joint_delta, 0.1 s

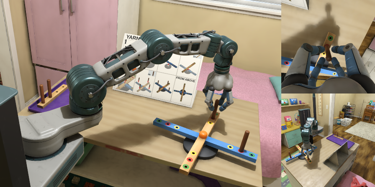R joints 32 17 56 45 4 73 69, 553 -508 131, 4 -8 -100, -53 -85 5, 36, tips 0 -28 157, 27 0 157, 0 27 157, -27 0 158. Torso joints 584. Base. Camera -529 -485 773, 82 24 -51, 32 -95 7

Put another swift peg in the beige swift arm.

R501499498497501505499499t500500500i500500500m500500500r499500500 B500500500
